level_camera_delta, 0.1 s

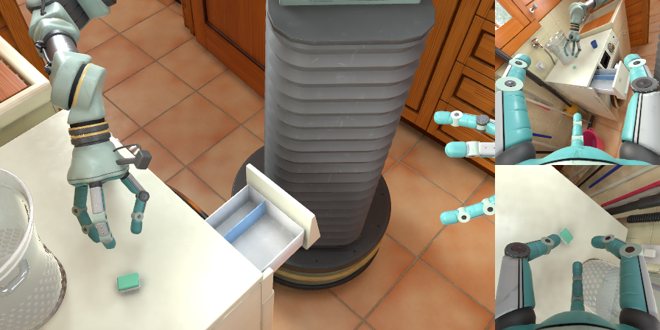R -230 689 380, 15 72 -67, -79 -32 -52, 53, tips 0 -38 146, 28 16 146, -28 16 146. L 259 521 390, -96 24 14, 15 4 99, 142, tips 0 82 147, 71 -41 147, -71 -41 147. Camera 1655, -2 80 60, 100 2 0

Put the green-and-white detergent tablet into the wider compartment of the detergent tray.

R504533488507494505508t500500500i505503501m495503501 L501500500500500500500
